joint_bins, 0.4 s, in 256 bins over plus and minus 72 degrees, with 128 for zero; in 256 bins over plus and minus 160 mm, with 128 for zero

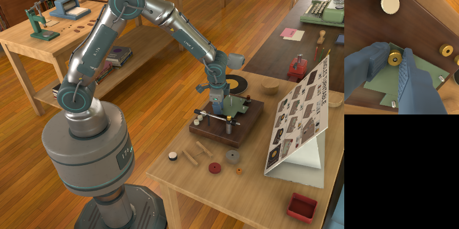R joints -16 33 108 22 37 1, 535 201 70, 1 24 -97, 4 97 24, 19. Torso joints 133. Base. Camera 663 -804 876, -25 73 -63, 97 24 -10

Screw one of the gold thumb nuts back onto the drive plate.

123 124 136 112 108 218 39 128 128 128 128
